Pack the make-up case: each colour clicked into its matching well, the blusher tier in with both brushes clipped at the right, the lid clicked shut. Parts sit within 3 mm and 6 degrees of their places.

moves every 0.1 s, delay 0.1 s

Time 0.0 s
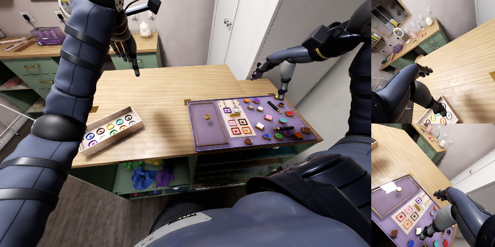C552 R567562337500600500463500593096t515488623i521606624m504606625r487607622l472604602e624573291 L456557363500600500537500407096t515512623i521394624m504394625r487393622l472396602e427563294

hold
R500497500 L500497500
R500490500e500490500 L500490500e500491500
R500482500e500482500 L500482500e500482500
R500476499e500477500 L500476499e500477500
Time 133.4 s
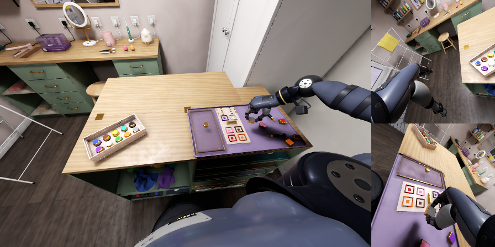C551 R578613349499600500404499529013t515526624i515564626m506545563r490541556l478542551e632550276 L373557268500600500560500420096t515512623i521394624m504394625r487393622l472396602e373548180

R485501522500483499500
R484502522500483500500
R485503522500483500500
R486505521501485500500
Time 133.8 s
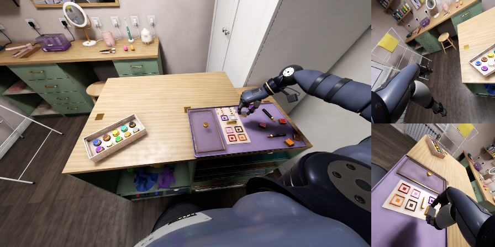C552 R571614358499600500400499503013t515526624i515564626m506545563r490543556l478542551e626553293 L373557268500600500560500420096t515512623i521394624m504394625r487393622l472396602e373548179

R489507515501490500500
R493508509
hold
R500501500
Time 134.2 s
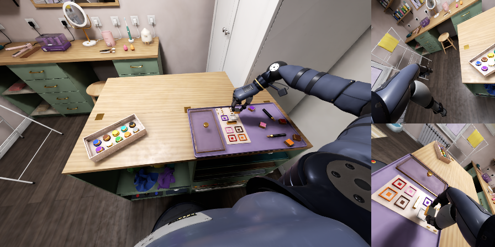C552 R567617364500600500400500491013t515526624i515564626m506545563r490543556l478542551e622554299 L373557268500600500560500420096t515512623i521394624m504394625r487393622l472396602e373548179

R501500500
hold
R500502500499500499500t500514496i502486496
R498509500496500495500t501516496i503484495
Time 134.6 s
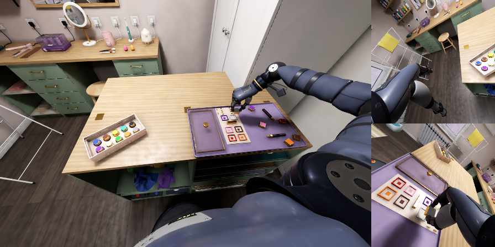C551 R567617364500600500400500491013t515526624i515564626m506545563r490543556l478542551e622555300 L373557268500600500560500420096t515512623i521394624m504394625r487393622l472396602e373548180

R497517500492500490500
R497517501491500489500t501516496
R497513502492500490500
R498509501495500494500
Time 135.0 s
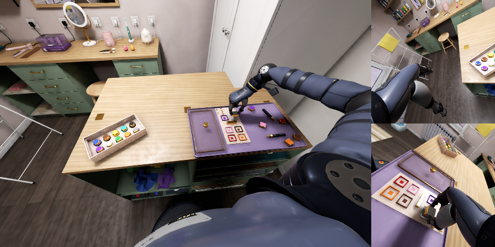C552 R567623364513599489401512491013t515527624i516564626m506545563r490543556l478542551e617556307 L373557268500600500560500420096t515512623i521394624m504394625r487393622l472396602e373548179

R499506500
R500503500
R499501501
R498501502501500501500
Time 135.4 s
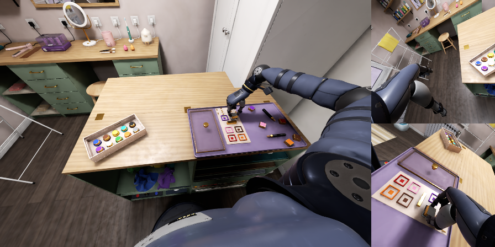C551 R567625364516598486402515490013t515527624i516564626m506545563r490543556l478542551e616557309 L373557268500600500560500420096t515512623i521394624m504394625r487393622l472396602e373548180

R498501501502500502500
R500502499505500505500
R503502498508500509500
R505503497509500510500t503516496
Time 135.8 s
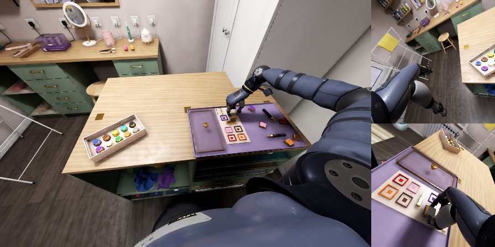C552 R566626365511599491401510491013t515527624i516564626m506545563r490543556l478542551e618557305 L373557268500600500560500420096t515512623i521394624m504394625r487393622l472396602e373548179

R504505497508500509500
R502506498504500506500
R501506499
hold
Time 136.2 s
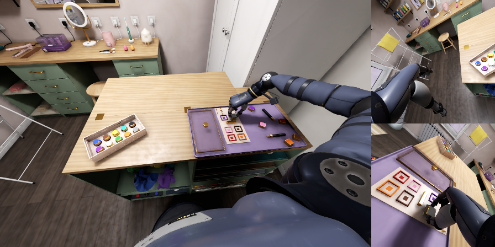C551 R567627365500600501400500491013t515527624i516564626m506545563r490543556l478542551e621557302 L373557268500600500560500420096t515512623i521394624m504394625r487393622l472396602e372548180

R501505499500500500500
hold
hold
R501503499t501512497i501488497
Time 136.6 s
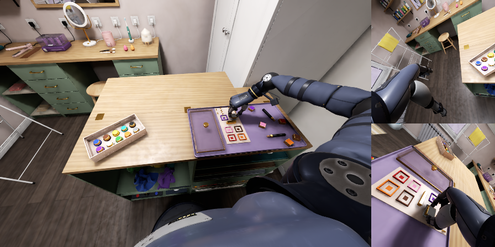C551 R567627365499600502400499491013t515526624i516564626m506545563r490543556l478542551e621557301 L373557268500600500560500420096t515512623i521394624m504394625r487393622l472396602e373548180

R501501499t500504499i500496499
R501497499t500499500i500501500
R501492499499501500500i501500500
R501483499499503500500t501499500i501501500
R504476498500506500500i500499500
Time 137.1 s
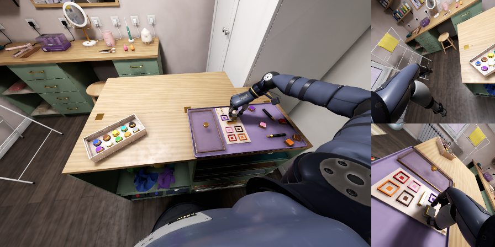C552 R567625364499600500400499493015t515525624i516566626m506545563r490543556l478542551e622556299 L373557268500600500560500420096t515512623i521394624m504394625r487393622l472396602e372548179

R516475494500511500500t500495500i499507500m500499504r500499502l500499501
R529478489500516500500t499498500i499505500m500499507r500498506l501498505
R536485487500518500500t500497500i500506499m500499507r500499504l500498504
R539493486500518500500m500500506r501497504l501498504e515495463
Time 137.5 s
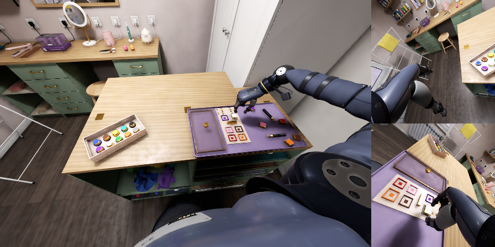C552 R574616361500600501400500508020t515522624i515570626m506543567r490542558l478541552e627553291 L373557268500600500560500420096t515512623i521394624m504394625r487393622l472396602e373548179

R539499486499518500500t500497500i500503500m500499503r500498504l501498503e512498463 Le499500501
R539501486499518500500m500500503l501499503
R537503486500517500500r500500502
R534507486500515500500r500501502l500500501
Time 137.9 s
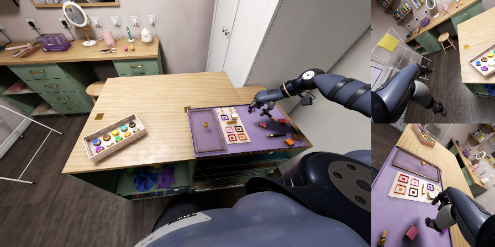C552 R593614354500600500408500538024t515519624i515574626m506543573r490539564l479538558e633550271 L373557268500600500560500420096t515512623i521394624m504394625r487393622l472396602e373548180

R524508491500509500500l500500501
R514509495499504500500
R506506499l500501501
hold
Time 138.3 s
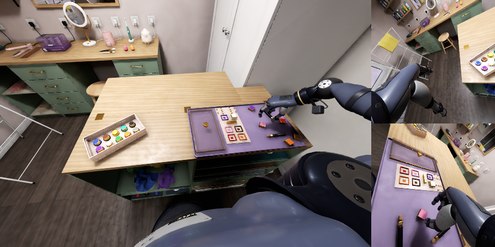C551 R602617351499600500413499549025t515519624i515574626m506543574r490540565l479538559e634549267 L373557268500600500560500420096t515512623i521394624m504394625r487393622l472396602e372548180

hold
hold
R498503498
R497508497
